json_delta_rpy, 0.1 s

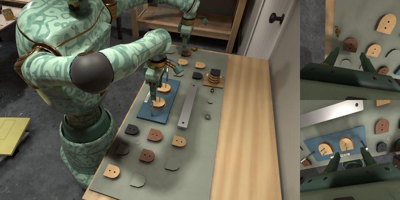R 439 -64 115, 0 0 -100, 0 -100 0, 64. L 469 380 68, 1 0 -100, 0 -100 0, 65. Base. Camera 613 -673 686, -22 68 -70, 95 31 0

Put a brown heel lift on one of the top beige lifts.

{"right": {"position": {"x": 3.2, "y": -19.9, "z": 1.9}, "grip": 0.60}}
